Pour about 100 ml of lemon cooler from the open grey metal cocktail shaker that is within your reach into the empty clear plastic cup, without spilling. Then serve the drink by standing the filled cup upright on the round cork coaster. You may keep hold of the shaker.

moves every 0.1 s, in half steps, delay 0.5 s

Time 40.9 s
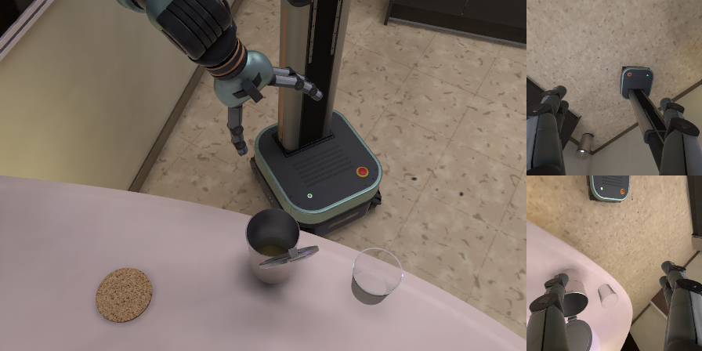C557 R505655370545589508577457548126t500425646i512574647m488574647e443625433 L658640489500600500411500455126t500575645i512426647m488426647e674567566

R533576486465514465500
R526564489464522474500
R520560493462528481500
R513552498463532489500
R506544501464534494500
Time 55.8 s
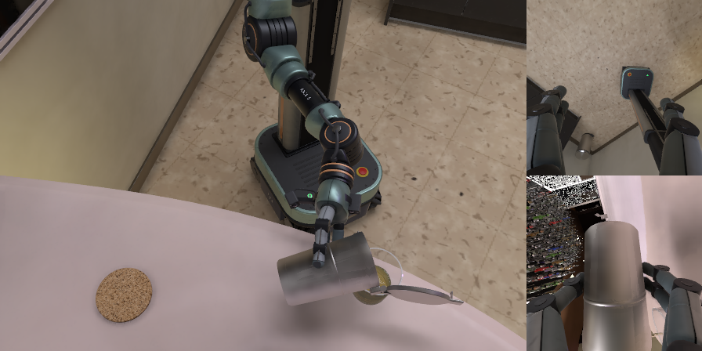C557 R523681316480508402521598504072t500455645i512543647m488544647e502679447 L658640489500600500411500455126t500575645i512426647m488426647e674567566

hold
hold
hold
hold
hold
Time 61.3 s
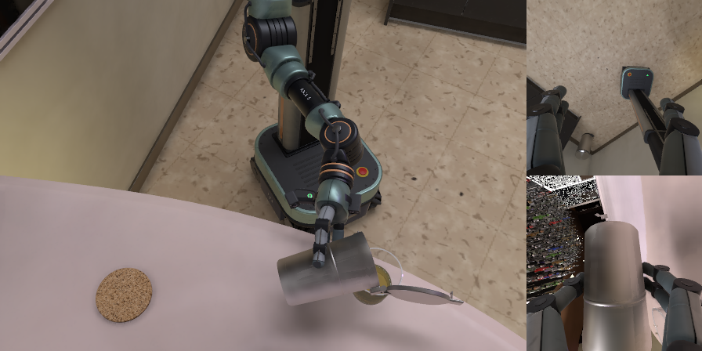C557 R523681316480508402521598504072t500455645i512543647m488544647e502679447 L658640489500600500411500455126t500575645i512426647m488426647e674567566

hold
hold
hold
hold
hold
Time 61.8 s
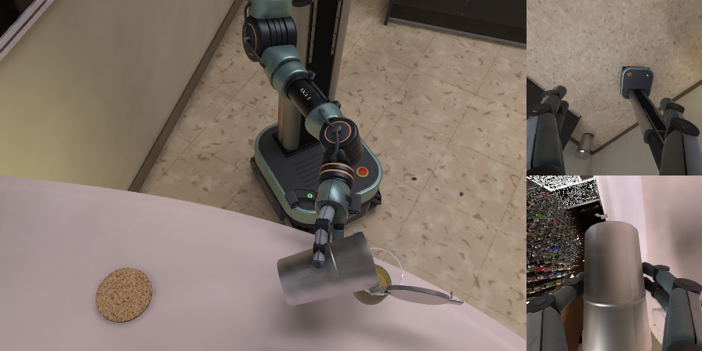C557 R523681316480508402521598504072t500455645i512543647m488544647e502679447 L658640489500600500411500455126t500575645i512426647m488426647e674567566

hold
hold
hold
hold
hold
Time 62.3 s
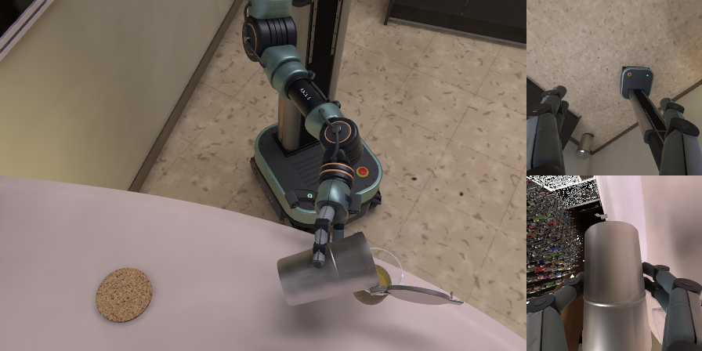C557 R523681316480508402521598504072t500455645i512543647m488544647e502679447 L658640489500600500411500455126t500575645i512426647m488426647e674567566

hold
hold
hold
hold
hold
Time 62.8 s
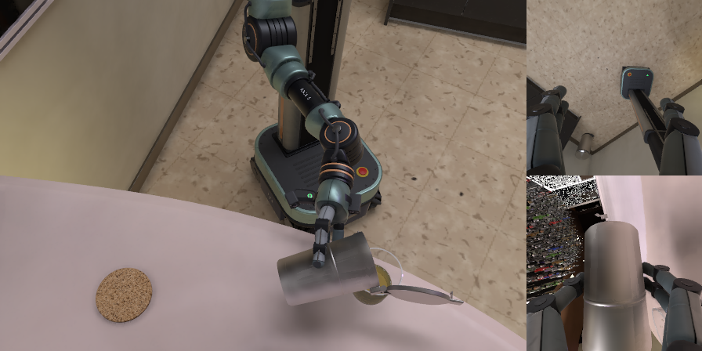C557 R523681316480508402521598504072t500455645i512543647m488544647e502679447 L658640489500600500411500455126t500575645i512426647m488426647e674567566

hold
hold
hold
hold
hold
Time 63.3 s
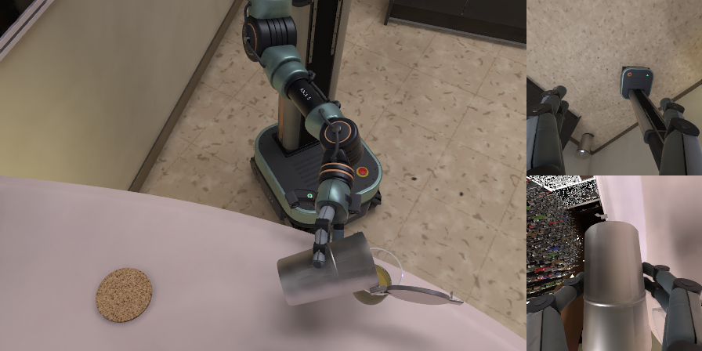C557 R523681316480508402521598504072t500455645i512543647m488544647e502679447 L658640489500600500411500455126t500575645i512426647m488426647e674567566

hold
hold
R498500504501500494500
R496502503502500488500
R495506502504500477500
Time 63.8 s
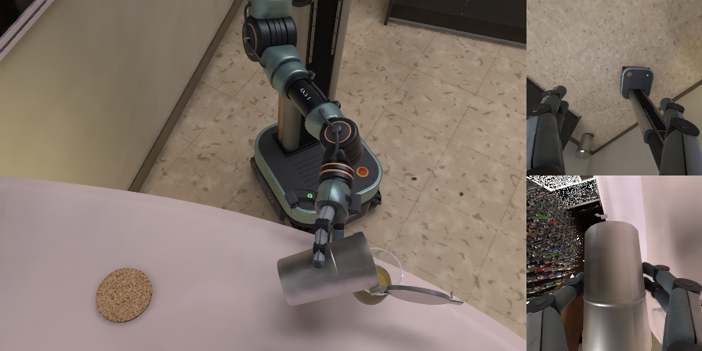C557 R523681316480508402521598504072t500455645i512543647m488544647e502679447 L658640489500600500411500455126t500575645i512426647m488426647e674567566

R495510502506500469500
R493512501509500464500
R492512502508500461500
R484504505508500461500
R473498508508500461500
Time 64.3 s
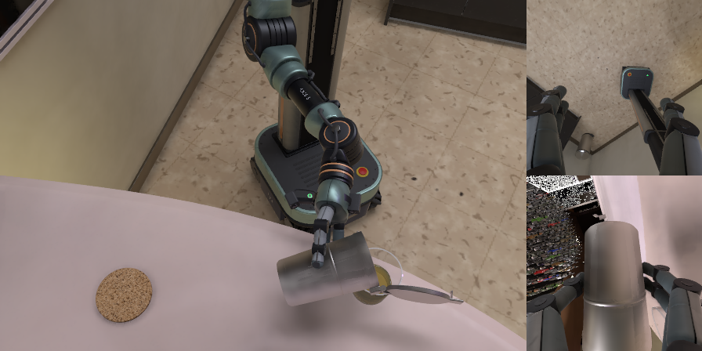C557 R523682316481510402525597505072t500455645i512543647m488544647e501679447 L658640489500600500411500455126t500575645i512426647m488426647e674567566

R467496514508500461500
R467498518508500461500
R470498522508500461500
R471498523507500463500
R473500524508500461500
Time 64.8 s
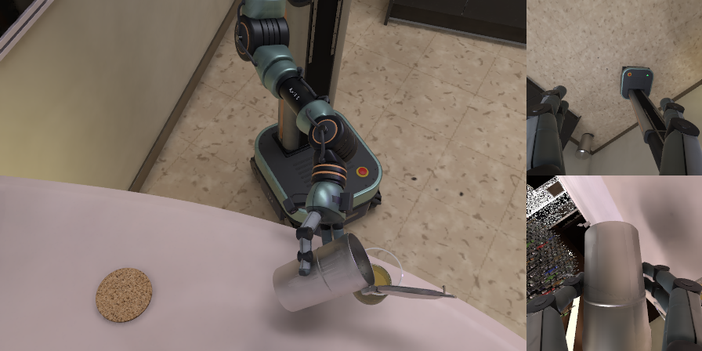C557 R521686316486522404554583511072t500455645i512543647m488544647e497678446 L658640489500600500411500455126t500575645i512426647m488426647e674567566

R475500525508500461500
R477502526508500461500
R477506529508500461500
R478508527508500461500
R479510525508498461500
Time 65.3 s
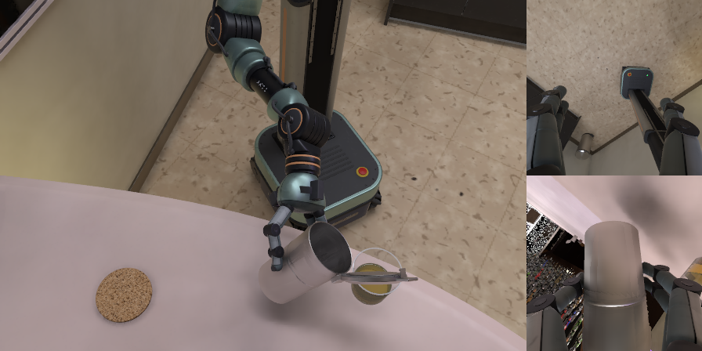C557 R513686321495532405580558516072t500455645i512543647m488544647e481675448 L658639489500600500411500455126t500575645i512426647m488426647e674567566

R481516526508498461500
R481520526508500465500
R486524522505500478500
R490526515501500489500
R494524511
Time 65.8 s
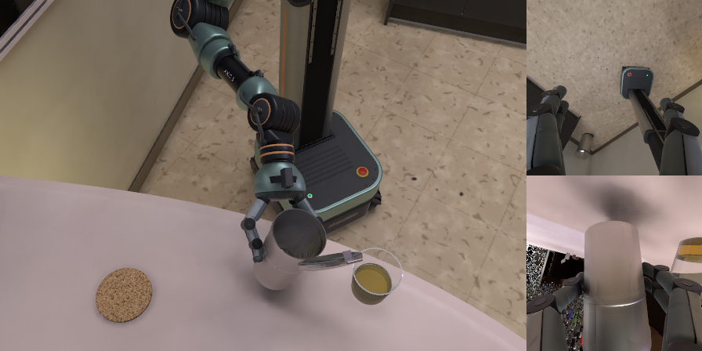C557 R507688327508539408595525519072t500455645i512543647m488544647e464668451 L658639489500600500411500455126t500575645i512426647m488426647e674567566

R499518506
hold
hold
hold
hold
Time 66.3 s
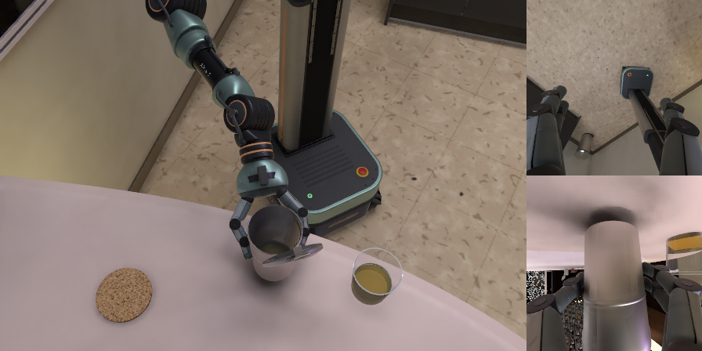C557 R504694332519540410598500520072t500455645i512543647m488544647e454663454 L658639489500600500411500455126t500575645i512426647m488426647e674567566

hold
R499496502
hold
hold
hold
